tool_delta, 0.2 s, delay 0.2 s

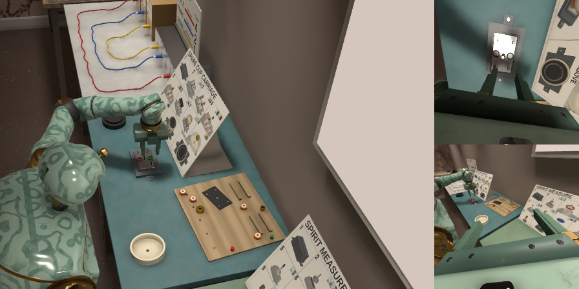R -54 1021 658, 40 22 89, 91 -24 -35, 110. L -127 1263 1419, -2 100 9, 97 0 23, 38. Base. Camera 1347, 5 65 76, 100 -8 0

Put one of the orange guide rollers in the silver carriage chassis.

R500500500 L478511500496507534500 B500500500
